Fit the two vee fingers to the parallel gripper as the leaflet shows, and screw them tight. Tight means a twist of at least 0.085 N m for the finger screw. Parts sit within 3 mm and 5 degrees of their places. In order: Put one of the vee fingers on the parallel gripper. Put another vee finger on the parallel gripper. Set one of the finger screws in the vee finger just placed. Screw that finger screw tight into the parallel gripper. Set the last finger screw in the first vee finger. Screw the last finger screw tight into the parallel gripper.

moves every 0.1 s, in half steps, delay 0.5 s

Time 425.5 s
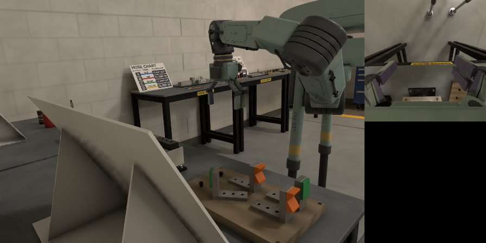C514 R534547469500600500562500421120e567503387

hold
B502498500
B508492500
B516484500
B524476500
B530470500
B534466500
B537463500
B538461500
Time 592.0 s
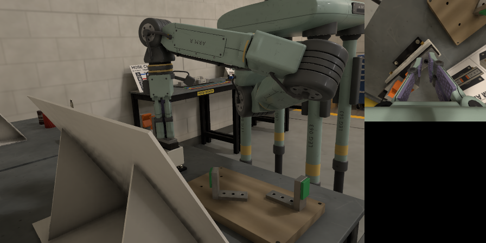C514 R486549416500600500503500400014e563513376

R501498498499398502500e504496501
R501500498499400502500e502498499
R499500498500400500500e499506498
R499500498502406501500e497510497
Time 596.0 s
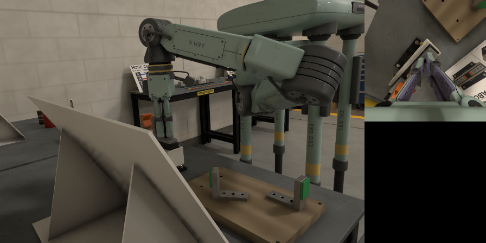C514 R486549416500600500487500401004e562516374

R498500499500494500500
R498500499500468500500
R500500500500440500500
R500500500500424500500
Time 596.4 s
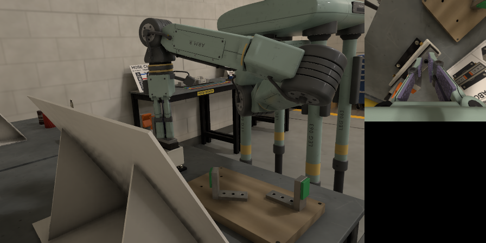C514 R486549416500600500486500401014e562516374

R498500499500414500500e523450521
R498500499500408500500
R498500499500404500500e516466517
R498498499501400502500e509488507
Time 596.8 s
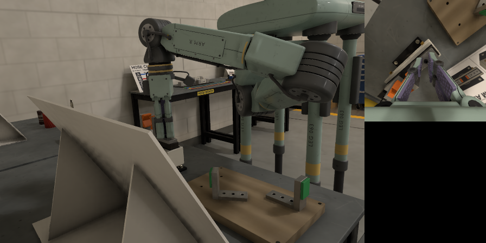C514 R486549416500600500510500400014e563513375

R499500498499398502500e504500501
R501500498500400500500e501502498
R501500498500400500500e500500500
R501500498500406500500e499504498
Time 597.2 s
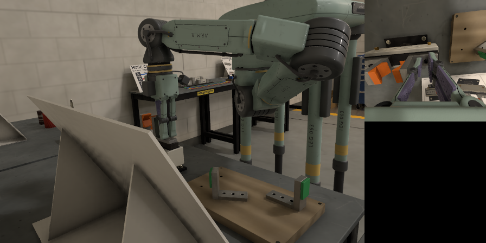C514 R486549416501600499564499423014e567504379

R501500498500410500500e503496503
R499500498500416500500e502498501
R500500500500428500500
R500500500500456500500e505492504
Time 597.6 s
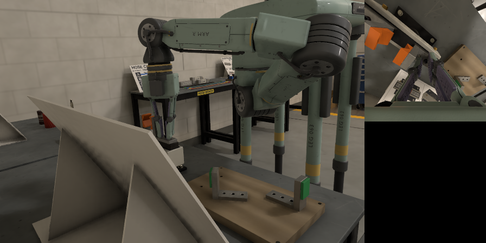C514 R486549415500600500600500498014e568503380

hold
hold
R500500500500500500486
hold
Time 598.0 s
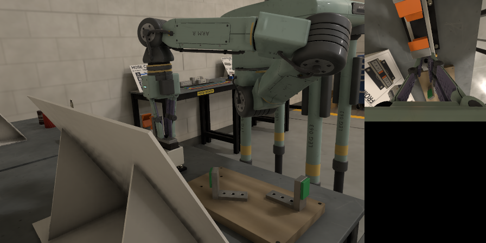C514 R486549415500600500582500557014e568502381

hold
hold
hold
hold
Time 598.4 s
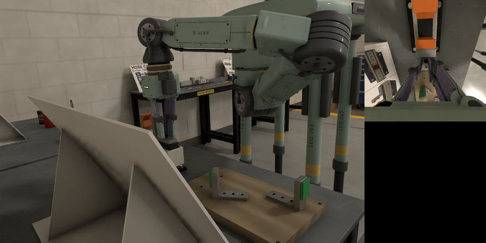C514 R486549415500600500578500562014e568501381

hold
hold
R500500500500532500500
R500500500500564500500
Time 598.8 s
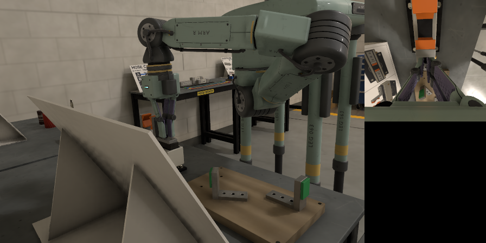C514 R486549415500600500578500562005e568501381

R500500500500580500500
R499500502500586500500
R499500502500592500500e487528488
R499500502502598501500e495514495
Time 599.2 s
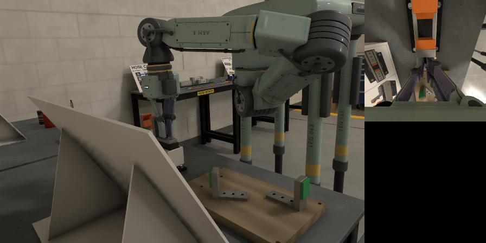C514 R486549415500600500580500560005e568501381

R502500501500600500500e502500501
R502500501500602500500e505492504
R502500501500600500500e500500500
R502500501500600500500e502498501
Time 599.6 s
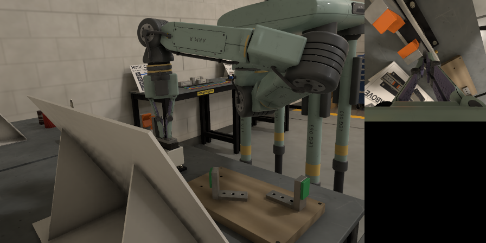C514 R486549415500600499600500502004e564510376

R502500501500596500500e496506499
R502500501500590500500e500500500
R502500501500582500500e496506499
R502500501500572500500
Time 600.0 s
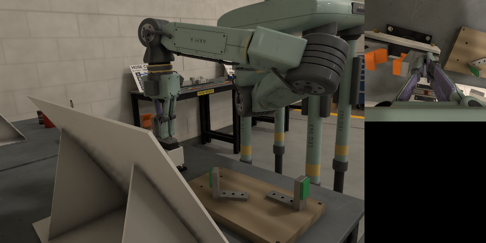C514 R486549416500600500575500433004e564511376

R502500501501544498500
R502500501500514500500
hold
hold
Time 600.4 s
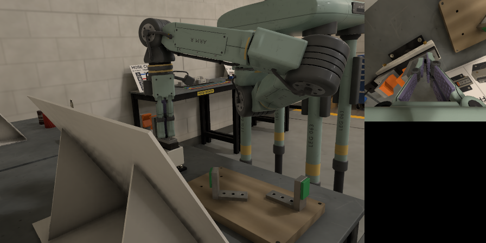C514 R486549416500600500513500401004e564512376

R502500501501500498514
R502500501501500498508
hold
hold
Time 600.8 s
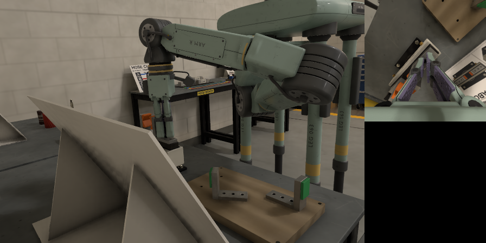C514 R486549416499600500486500401004e562515375

R498500499500482500500
R498500499500452500500
R498500499500430500500e520456516
R498500499500418500500
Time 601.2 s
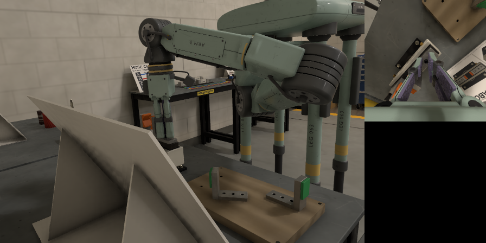C514 R486549416500600500486500401014e562515375

R500498500500410500500
R498500499500406500500e513472514
R499500498499402502500e508482509
R499500498499398502500e503496503
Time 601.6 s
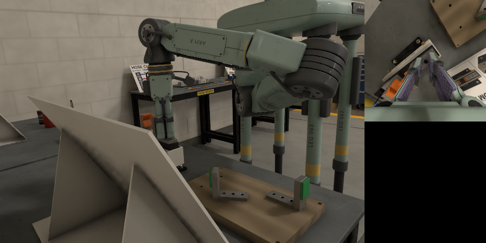C514 R486549416500600500510500401014e563513375

R500500500500396500500e497506497
R500500500500398500500e500502500
R499500498500404500500e500500500
R501500498500406500500e501504498
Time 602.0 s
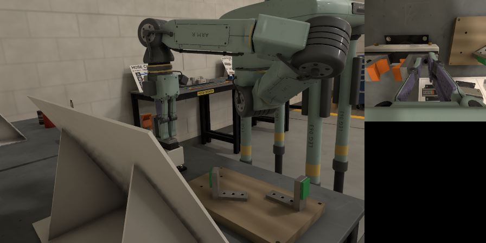C514 R486549416500600500570500429014e567504380

R501500498500414500500e501502498
R501500498500420500500e505490504
R500500500500442500500e505494504
R500500500500472500500
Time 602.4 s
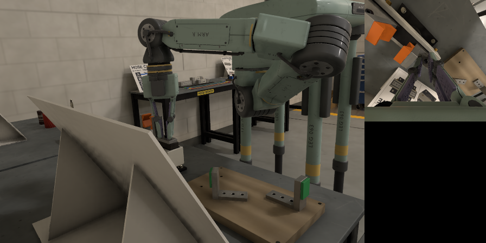C514 R486549415500600500600500499014e567503380

hold
hold
R502500501500502500486
hold
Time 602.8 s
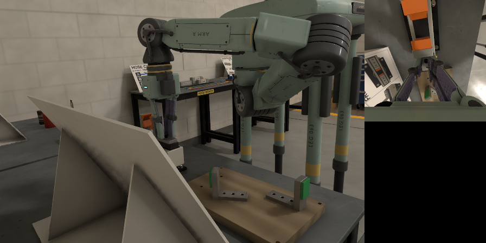C514 R486549415500600500582500557014e568503380

hold
hold
hold
hold
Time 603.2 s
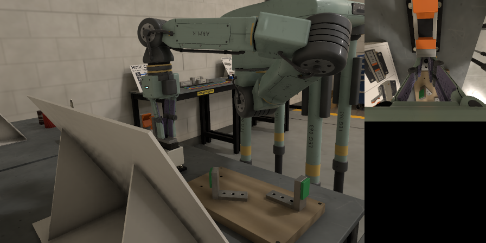C514 R486549415500600500578500562013e568503380

hold
hold
R500500500500530500500
R500500500500562500500
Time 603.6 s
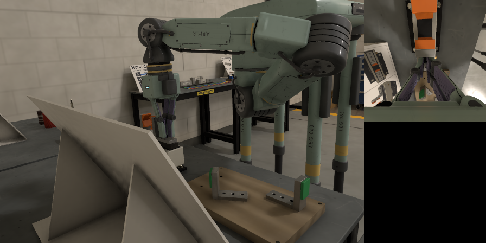C514 R486549415500600500579500562005e568503380

R500500500500578500500
R499500502500586500500
R499500502500594500500e488520490
R500500500500598500500e504494501
R502500501500602500500e502498501
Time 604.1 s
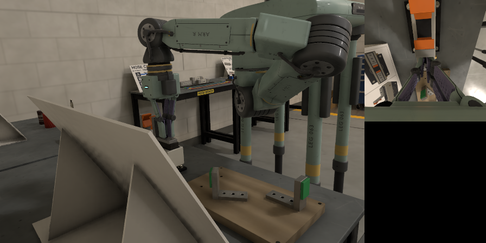C514 R486549415500600500584500555005e567504379

R502500501500602500500e502500501
R502500501500602500500e500502500
R502500501500598500500e500502500
R502500501500596500500e499504498
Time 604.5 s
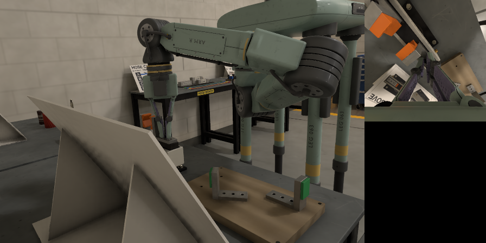C514 R486549415500600500600500494005e563512376

R502500501500592500500e500502500
R502500501500586500500
R502500501500572500500e486528490
R502500501500542500500
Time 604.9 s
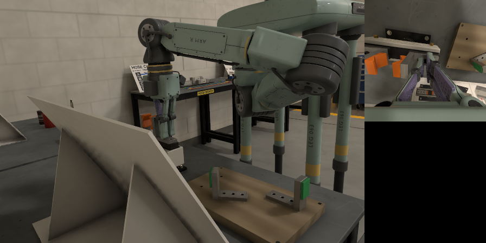C514 R486549416500600500568500426004e564512376

hold
hold
hold
R502500501500500500514
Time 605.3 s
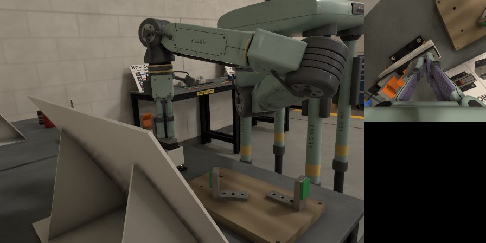C514 R486549416500600500505500400004e563514375

R502500501501500498508
hold
R498500499500500500500
R498500499500484500500
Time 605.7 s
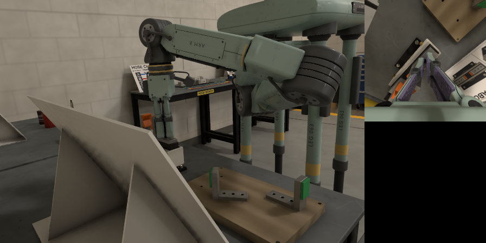C514 R486549416500600500487500401004e562516374

R500500500500454500500
R500500500500430500500
R498500499500418500500e524452519
R498500499500408500500
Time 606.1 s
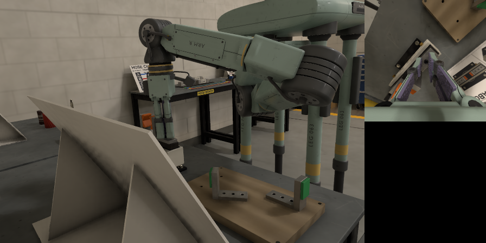C514 R487549416500600500487500401013e562516374

R498500499499402502500
R498500499499400502500e511476512
R499500498500400500500e499504498
R499500498500398500500e500500500
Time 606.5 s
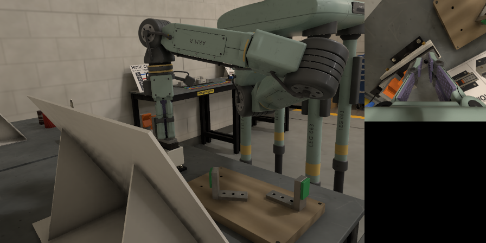C514 R486550416500600500524500403014e565509377

R499498498500400500500e502498501
R501498498500404500500e499508496
R501500498500408500500e502500501
R501500498500412500500e503496503
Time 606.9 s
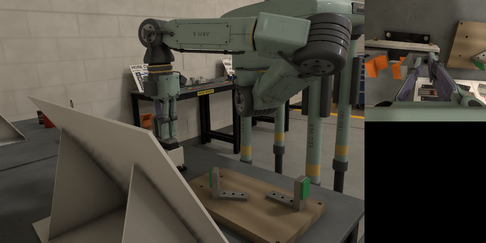C514 R486550416500600499577500436014e568503380

R500500500500420500500e504496501
R500500500500442500500
R500500500500474500500
R500500500
